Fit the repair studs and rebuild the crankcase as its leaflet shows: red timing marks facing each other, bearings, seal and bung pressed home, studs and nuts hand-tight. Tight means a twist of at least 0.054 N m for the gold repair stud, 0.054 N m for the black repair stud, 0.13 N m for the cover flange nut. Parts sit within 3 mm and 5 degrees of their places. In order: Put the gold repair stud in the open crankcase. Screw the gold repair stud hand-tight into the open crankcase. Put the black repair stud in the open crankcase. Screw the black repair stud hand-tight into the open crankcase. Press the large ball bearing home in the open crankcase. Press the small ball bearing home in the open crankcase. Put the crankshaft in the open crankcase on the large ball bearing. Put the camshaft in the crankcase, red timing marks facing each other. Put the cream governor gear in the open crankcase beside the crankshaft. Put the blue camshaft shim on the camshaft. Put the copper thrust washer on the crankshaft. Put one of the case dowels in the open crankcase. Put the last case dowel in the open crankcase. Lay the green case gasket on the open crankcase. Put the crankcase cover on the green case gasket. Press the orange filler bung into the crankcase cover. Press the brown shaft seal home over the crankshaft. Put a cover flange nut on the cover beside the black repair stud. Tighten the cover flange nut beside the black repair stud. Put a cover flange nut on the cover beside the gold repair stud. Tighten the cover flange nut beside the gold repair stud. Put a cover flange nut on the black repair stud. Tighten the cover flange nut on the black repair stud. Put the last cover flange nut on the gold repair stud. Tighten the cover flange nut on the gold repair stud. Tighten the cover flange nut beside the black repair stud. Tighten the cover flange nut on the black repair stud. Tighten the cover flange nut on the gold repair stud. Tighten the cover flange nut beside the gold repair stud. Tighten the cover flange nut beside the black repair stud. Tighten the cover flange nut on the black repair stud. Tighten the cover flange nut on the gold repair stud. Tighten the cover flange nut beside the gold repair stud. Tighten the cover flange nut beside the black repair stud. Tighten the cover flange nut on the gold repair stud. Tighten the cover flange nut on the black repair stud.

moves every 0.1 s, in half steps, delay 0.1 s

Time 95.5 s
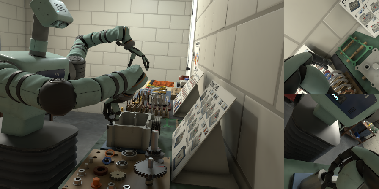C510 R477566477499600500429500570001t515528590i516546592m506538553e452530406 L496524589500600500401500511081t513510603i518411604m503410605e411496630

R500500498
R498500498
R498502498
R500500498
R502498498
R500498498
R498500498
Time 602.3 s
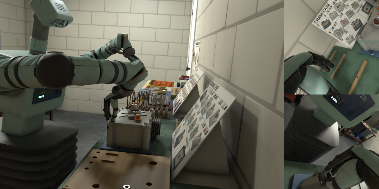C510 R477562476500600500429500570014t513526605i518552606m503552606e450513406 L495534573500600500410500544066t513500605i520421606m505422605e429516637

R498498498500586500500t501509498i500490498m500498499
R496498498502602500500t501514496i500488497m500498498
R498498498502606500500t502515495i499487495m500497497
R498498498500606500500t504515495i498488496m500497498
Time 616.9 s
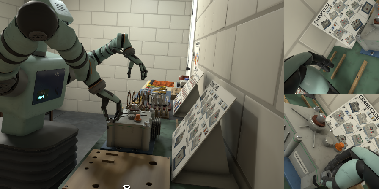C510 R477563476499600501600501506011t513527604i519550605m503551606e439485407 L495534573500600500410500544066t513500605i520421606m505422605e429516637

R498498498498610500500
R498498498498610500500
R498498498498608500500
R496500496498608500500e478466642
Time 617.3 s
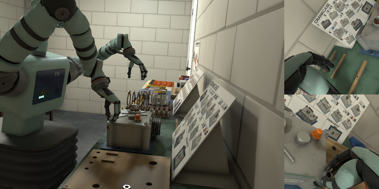C510 R477563476500600502572501430011t513527604i519550605m503551606e442471436 L495534573500600500410500544066t513500605i520421606m505422605e429516637

R496498496498600500500e464470645
R498496498500564498500
Rt498511496e494500530
hold
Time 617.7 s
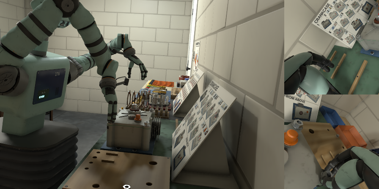C510 R477563476501600501520501402011t513527604i519550605m503551606e437465460 L495534573500600500410500544066t513500605i520421606m505422605e429516637

hold
Rt500509498i499496499m501496498
R496498500500496500500t500503500i500499500m500499500
R496498498500494500500t500499500i500501500m500501500
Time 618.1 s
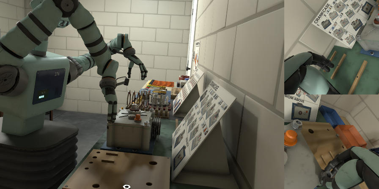C510 R477563476500600501522501402012t513527604i518550605m503551606e437465462 L495534573500600500410500544066t513500605i520421606m505422605e429516637

R496498498500488498500i500501500m500501500
R498498498500456498500t500498500i500502500m500502500
R496498500500418500500t500498500i500503500m500503500
R496498500500400500500t500494500i500506500m500507500e502494418
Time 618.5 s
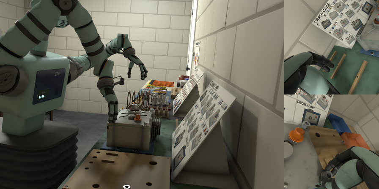C510 R477563476501600501545500411015t513525605i519552605m503552606e436464459 L495534573500600500410500544066t513500605i520421606m505422605e429516637

R496498498500394500500t499493500i500506500m500507500
R496498498502392500500t499496500i499505500
R496496498502392498500
R496496498502392498500m501501499
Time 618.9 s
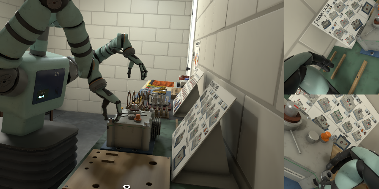C510 R477563477499600501596501471027t513519605i518558605m503559606e436465438 L495534573500600500410500544066t513500605i520421606m505422605e429516637

R496498498502392500500i500501500
R496498498502396500500
R496498496500400500500e474516448
R496498498502418500500e478474507
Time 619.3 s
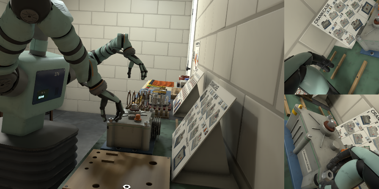C510 R476563476498600500587501549028t512519605i518559605m504560605e433475411 L495534573500600500410500544066t513500605i520421606m505422605e429516637

R496498504504440500500e486434583
R502494502502452496500e488424625
R504492498502456496500e498458588
R500496496500452500500e510494535
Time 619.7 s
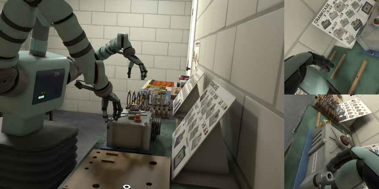C510 R477563477501600501556499583028t512519605i518560605m504560605e429463425 L495534573500600500410500544066t513500605i520421606m505422605e429516637

R498500494500430502500e525516510
R496500494500406500500e538534491
R498498496500394500500e548552475
R498498498500392500500e556568468
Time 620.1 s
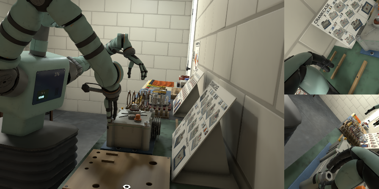C510 R476563476500600501499499600028t512519605i518560605m504560605e434466428 L495534572500600500410500544066t513500605i520421606m505422605e429516637

R498498498498392500500e558574476
R500498498498400498500
R500498498500440500500
R498498502502480502500
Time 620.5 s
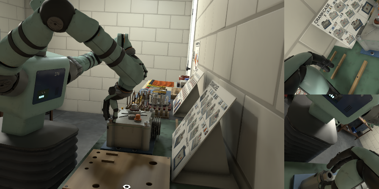C510 R477563475500600499431501572028t512519605i518560605m504560605e445478424 L495534573500600500410500544066t513500605i520421606m505422605e429516637

hold
R498496498
Rt500504500i500498500m500498500
Rt500506500i500496500m500496500
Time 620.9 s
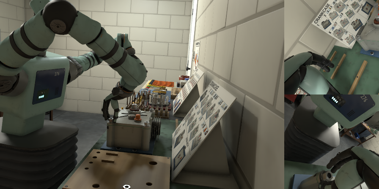C510 R477563476499600500428499570027t512520605i518559605m504560605e446480425 L495534573500600500410500544066t513500605i520421606m505422605e429516637

Ri500496500
Rt500505500i500496500m500496500
Rt500505500i500496500m500496500
Rt500505500i500496500m500496500
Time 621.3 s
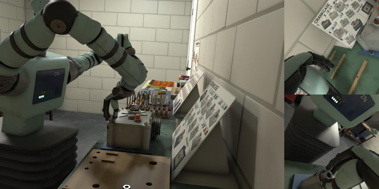C510 R477563476499600500428499570018t513525605i518555605m504555605e446480425 L495534573500600500410500544066t513500605i520421606m505422605e429516637

Rt500500499i500495500m500496500
Rt500499499i500495500m500496500
R496498500500508498500t500501499i500499500m499500500
R498498498500544498500t501508499i500498499
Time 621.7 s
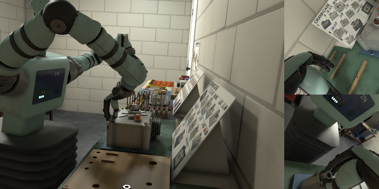C510 R477563476499600500429500570014t512524604i518551606m504552605e446480425 L495534573500600500410500544066t513500605i520421606m505422605e429516637

R498498498500584500500t502514497i499496498m500499499
R496498498500602500500t502515497i499494498m500497499
R494498500502606500500t502514496i499493498
R494498502502606500500t503513496i499492497
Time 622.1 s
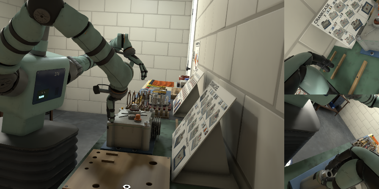C510 R477563476500600500484500599012t511528605i518552605m503552605e439475419 L495534572500600500410500544066t513500605i520421606m505422605e429516637

R496498502500606500500
R498498502500606500500
R498498502500606500500
R498498502500606500500
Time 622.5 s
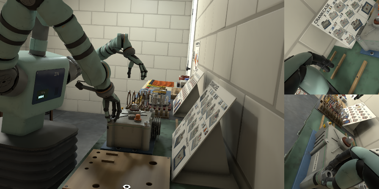C510 R477563476500600501561500579012t511527605i517551605m503551605e430466421 L495534573500600500410500544066t513500605i520421606m505422605e429516637

R498496502502606500500e500480558
R500496502500606500500e513494549
R500498502498606500500e523504551
R498498502500606500500e530512554
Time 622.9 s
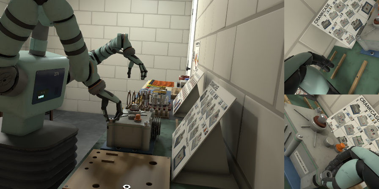C510 R477563476500600502600500509012t511527605i517551605m503551605e430461432 L495534573500600500410500544066t513500605i520421606m505422605e429516637

R498498500500606500500e527510568
R498498500500606502500
R498498500500604502500
R498496500498604500500e505510596
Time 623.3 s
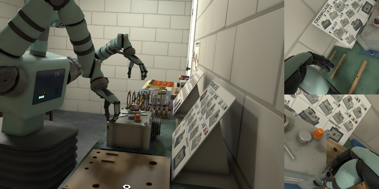C510 R477563476500600502575501434011t512527605i517551605m503551605e434462448 L495534573500600500410500544066t513500605i520421606m505422605e429516637

R500496500498598500500
R500498500500562500500
R498498500
hold
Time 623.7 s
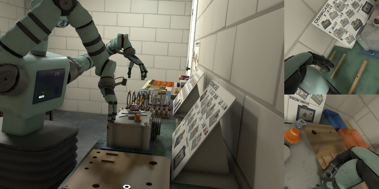C510 R477563476501600500527500404012t512527605i517552605m503551605e435464463 L495534573500600500410500544066t513500605i520421606m505422605e429515637

hold
Rt503510497i500495498
Rt501503499i500498499m500500499
Rt500499500i500501500m500501500
Rt500498500m500501500
Rt500498500i500502500m500502500
Rt500498500i500502500m500503500
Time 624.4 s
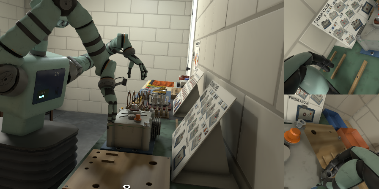C510 R477563476501600501527500404015t511525605i517553605m503552605e435464464 L495534573500600500410500544066t513500605i520421606m505422605e429516637

Rt500494500i500506500m500506500
Rt501494500m500506501
hold
hold
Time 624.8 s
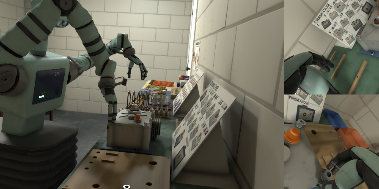C510 R477563476501600501527500404026t512520605i517559605m503558605e435464464 L495534573500600500410500544066t513500605i520421606m505422605e429516637

hold
Rm501501500
R498494498
R500482496
R503472488502494500500
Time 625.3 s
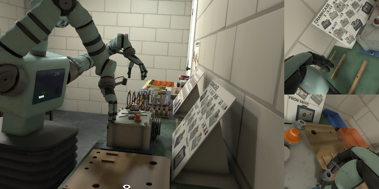C510 R477562476501600501527500404028t512519605i517560605m504560605e435464463 L495534573500600500410500544066t513500605i520421606m505422605e429516637

R509470457502478500500
R519472425500462498500
R523484400500452498500e499502362
R524496388500446500500e504532319
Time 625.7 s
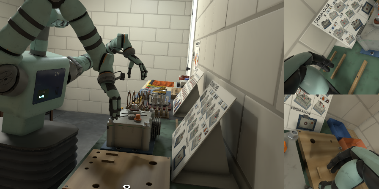C510 R481556465501600501547501412028t512519605i517560605m504560605e432460451 L495534573500600500410501544066t513500605i520421606m505422605e429516637

R526500384500444500500e485552311
R524498386500444498500e461572314
R523500390500446498500e443582336
R525500390498446498500e429578371
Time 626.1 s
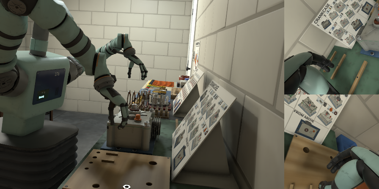C510 R487557440500600502580502439028t512519605i517560605m504560605e427471410 L495534573500600500410500544066t513500605i520421606m505422605e429516637

R527500390498444498500e423568401
R529500390500444498500
R531498390500446498500
R529502394500448498500
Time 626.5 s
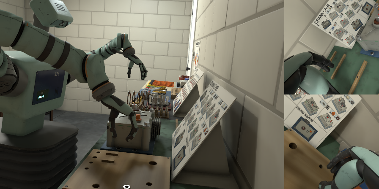C510 R493557415499600502597501478028t512519605i517560605m504560605e411486386 L495534573500600500410501544066t513500605i520421606m505422605e429516637

R522524416500458498500
R514546443498470496500
R508556471498484498500
R503556492500494500500
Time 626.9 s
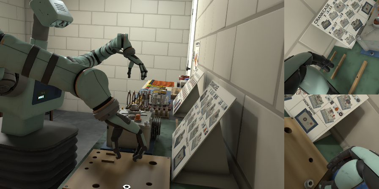C510 R497565399500600501600500505028t512519605i517560605m504560605e406495381 L495534572500600500410500544066t513500605i520421606m505422605e429516637

R500542500
R496524502
R496510502e508498503
hold
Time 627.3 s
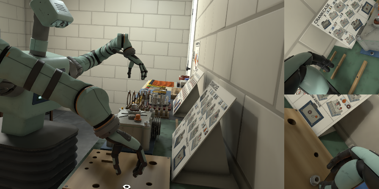C510 R498574398499600502600500507028t512519605i517560605m504560605e409498380 L495534573500600500410500544066t513500605i520421606m505422605e429516637

hold
hold
hold
R498508500500488498500
R496518500498472498500
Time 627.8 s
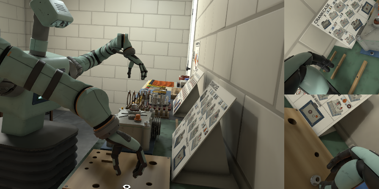C510 R498574399500600501600500508028t512519605i517560605m504560605e410498380 L495534573500600500410500544066t513500605i520421606m505422605e429516637

R496528500498460500500
R496536502498456500500
R498532500500468498500
R498522498500486498500
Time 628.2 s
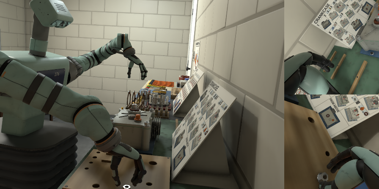C510 R497581399500600500593500536028t512519605i517560605m504560605e411505379 L495534573500600500410500544066t513500605i520421606m505422605e429516637

R498508500500496500500
R496500502
hold
hold
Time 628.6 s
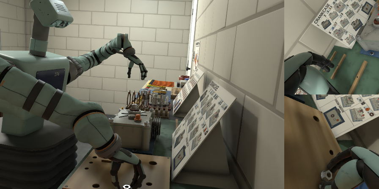C510 R497584399500600500592500540028t512519605i517560605m504560605e412508378 L495534573500600500410500544066t513500605i520421606m505422605e429516637

Rt500504500i500498500m500497500
Rt500506500i500496500m500495500
Rm500495500
Rt500505500i500496500m500494500
Rt500505500i500496500m500494500
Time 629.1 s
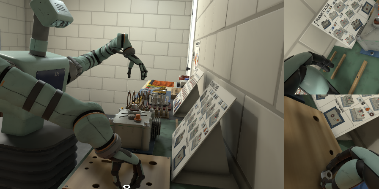C510 R497584399500600500592500539019t512524605i517556605m504555606e412508378 L495534573500600500410500544066t513500605i520421606m505422605e429516637

Rt500505500m500494500
Rt501500500i500496501m500499500
Rt500500499i500496500
Rt500504499i500499500m500497499
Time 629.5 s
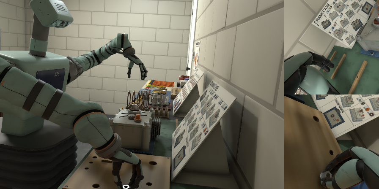C510 R497584399500600500592500539015t513525605i517553606m504552606e412508378 L495534573500600500410500544066t513500605i520421606m505422605e429516637

Rt500509498i500498499m500496499
Rt500508499i500500499
R498494500i500499499
R498490500i500498499
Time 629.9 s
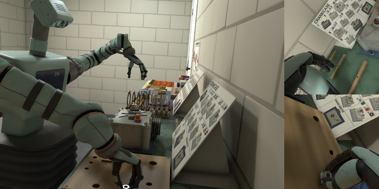C510 R497584399500600500592500539013t513527605i517553605m504552606e412508378 L495534573500600500410500544066t513500605i520421606m505422605e429516637

R498484502m500496498
R498478502
R498476502
R498476500
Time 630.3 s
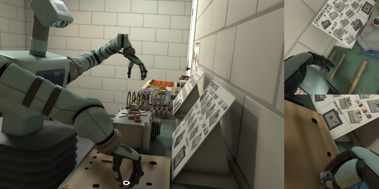C510 R497580399500600500592500540013t513527605i518553605m503552606e411507378 L495534573500600500410500544066t513500605i520421606m505422605e429516637

R498484500
hold
hold
R498482500
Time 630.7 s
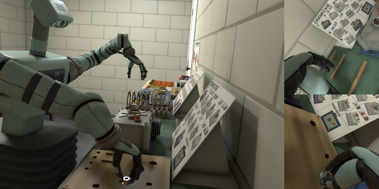C510 R497578399500600500592500539013t513527605i518553605m503552606e410506378 L495534573500600500410500544066t513500605i520421606m505422605e429516637

R496462498
R496434500500498500500e486476503
R497412508500494500500e484470505
R494406532500484500500e492474507
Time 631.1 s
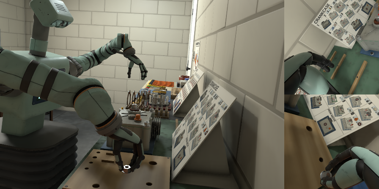C510 R497568399500600500591500541013t513527605i518553605m503551606e408503378 L495534573500600500410500544066t513500605i520421606m505422605e429516637

R492414561500470500500t499506498i500497499e501478508
R486446587500456500500t499507498e517488509
R483480607502446500500e533496512
R484494613502442502500i500497499m500496498
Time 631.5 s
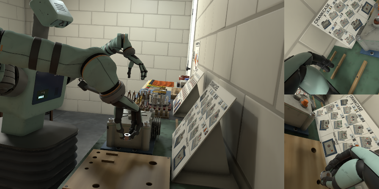C510 R495553414500600500578500563013t513527605i518552605m503551606e407498380 L495534573500600500410500544066t513500605i520421606m505422605e429516637

R484498615500442502500
R484500617500442500500
R484500617502442500500
R484498617502442500500e573506539
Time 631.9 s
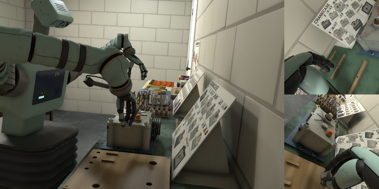C510 R492553440500600499543501590012t513527605i518552605m503551606e419498384 L495534573500600500410500544066t513500605i520421606m505422605e429516637

R484496617502442500500e577510547
R484496615500444500500e581528549
R486498613500444502500e584548556
R485498609502444502500e583552567
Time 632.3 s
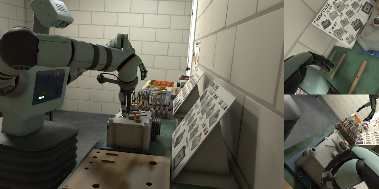C510 R490553466500600499500501600012t513527605i518552605m503552606e435501393 L495534573500600500410500544066t513500605i520421606m505422605e429516637

R483496609502442500500m501495499e578544581
R482498612502442500500e575546595
R482496612502444500500e567548608
R482496612500446498500m500495498e556544618
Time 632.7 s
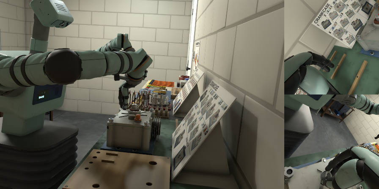C510 R487553491499600499457500590012t513527605i518552605m504552606e453511411 L495534573500600500410500544066t513500605i520421606m505422605e429516637

R482498612500446498500e545536633
R481500610500446500500e530534642
R485500601502448500500e514524641
R488504583502456498500e500512622
